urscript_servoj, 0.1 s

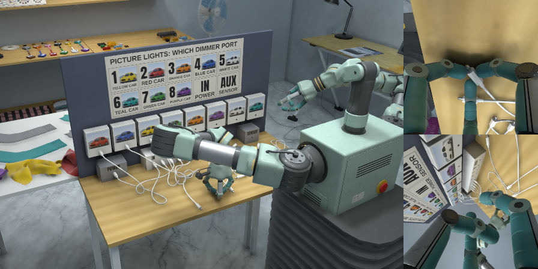R joints 101 65 -87 125 -106 51 62, 505 -159 251, 53 63 -56, -84 33 -43, 34, tips 0 29 102, 20 12 146, -20 12 146. L joints 103 48 -120 127 -119 82 86, 386 228 4, 0 1 -100, 85 52 0, 15, tips 0 17 132, 12 -7 131, -13 -8 131. Torso joints 277. Base. Camera -650 927 924, 76 -46 -47, -51 -86 0
servoj([1.7684, 1.1331, -1.5124, 2.1885, -1.8440, 0.8886, 1.0787]) # right
rq_move(194) # right
set_thumb([0.000, 0.029, 0.102]) # right
set_index([0.020, 0.012, 0.146]) # right
set_middle([-0.020, 0.012, 0.146]) # right
servoj([1.7922, 0.8443, -2.0901, 2.2222, -2.0807, 1.4309, 1.4959]) # left
rq_move(228) # left
set_thumb([0.000, 0.017, 0.132]) # left
set_index([0.012, -0.007, 0.131]) # left
set_middle([-0.013, -0.008, 0.131]) # left
set_torso([0.277])
set_base([0.000, 0.000, 0.0000])

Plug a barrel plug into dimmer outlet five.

set_thumb([0.000, 0.028, 0.102]) # right
set_index([0.019, 0.012, 0.146]) # right
set_middle([-0.019, 0.013, 0.146]) # right
servoj([1.8160, 0.8481, -2.0798, 2.2290, -2.0588, 1.4491, 1.4830]) # left
rq_move(234) # left
set_thumb([0.000, 0.015, 0.131]) # left
set_index([0.012, -0.006, 0.131]) # left
set_middle([-0.012, -0.007, 0.131]) # left
set_base([0.000, 0.000, 0.0001])
